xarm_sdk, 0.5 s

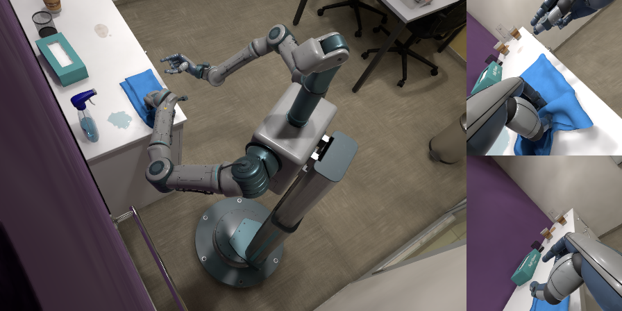R 673 -165 917, 55 83 -6, 83 -55 9, 23, tips 16 19 122, 15 76 123, 6 36 86, -9 31 79, -18 32 70. L 601 -23 818, 1 -1 -100, -91 41 -2, 6, tips 16 -40 120, 21 -61 122, 4 -62 122, -13 -58 120, -28 -59 108. Camera -8 662 2075, 15 -48 -87, -83 -54 15
right.set_servo_cartesian([672.7, -165.0, 917.4, 121.9, -83.9, 114.6])
right.set_gripper_position(207)
right.move_thumb(15.6, 18.6, 122.4)
right.move_index(15.0, 76.3, 123.2)
right.move_middle(6.2, 36.3, 86.5)
right.move_ring(-8.8, 31.5, 78.5)
right.move_little(-18.5, 31.9, 70.2)
left.set_servo_cartesian([600.7, -23.1, 818.3, -179.0, -0.5, -114.1])
left.set_gripper_position(58)
left.move_thumb(16.1, -40.0, 119.6)
left.move_index(20.8, -61.1, 122.5)
left.move_middle(3.5, -61.6, 122.0)
left.move_ring(-12.6, -57.9, 119.7)
left.move_little(-27.8, -58.8, 107.8)

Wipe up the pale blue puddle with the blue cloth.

right.set_servo_cartesian([673.6, -164.9, 916.7, 122.5, -83.9, 114.0])
right.set_gripper_position(202)
right.move_thumb(15.5, 18.8, 122.4)
right.move_index(14.9, 76.2, 123.2)
right.move_middle(6.2, 36.4, 86.6)
right.move_ring(-9.1, 31.7, 77.4)
right.move_little(-18.2, 32.1, 70.6)
left.set_servo_cartesian([647.4, 8.1, 814.6, -179.6, -0.4, -108.0])
left.set_gripper_position(0)
left.move_thumb(17.2, -54.9, 112.7)
left.move_index(20.5, -48.3, 118.4)
left.move_middle(4.3, -54.6, 120.2)
left.move_ring(-12.6, -54.8, 119.8)
left.move_little(-27.8, -57.8, 107.7)
